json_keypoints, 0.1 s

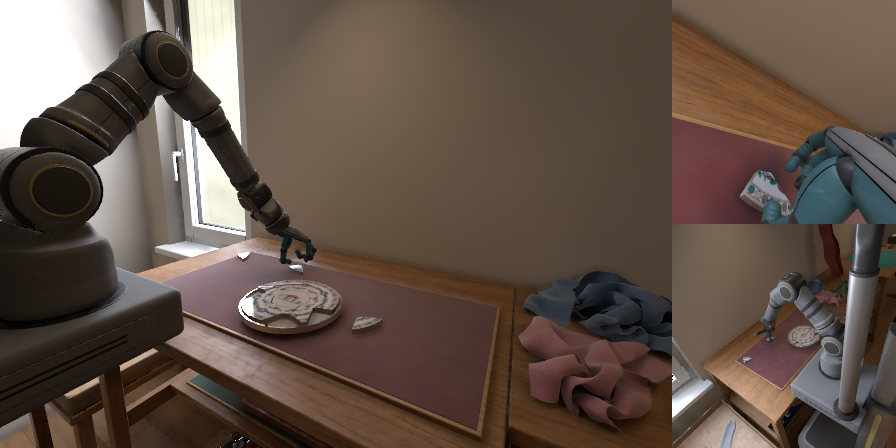R 531 -56 810, 0 0 -100, 79 -62 0, 20, tips 14 17 90, 14 63 91, 5 36 62. Base. Camera -101 -534 1096, 85 49 -22, 50 -87 1
{"arm": {"points": [531.5, -56.6, 930.5, 515.6, -43.9, 810.5, 547.4, -68.8, 810.4], "thumb": [13.8, 16.6, 90.4], "index": [13.7, 62.6, 91.2], "middle": [5.0, 36.4, 62.3]}, "base": [0.0, 0.0, 0.000]}

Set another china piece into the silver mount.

{"arm": {"points": [531.3, -57.1, 927.7, 515.1, -44.2, 807.7, 547.6, -69.7, 807.7], "thumb": [13.9, 16.0, 90.5], "index": [13.6, 63.3, 91.3], "middle": [5.3, 36.5, 62.6]}}
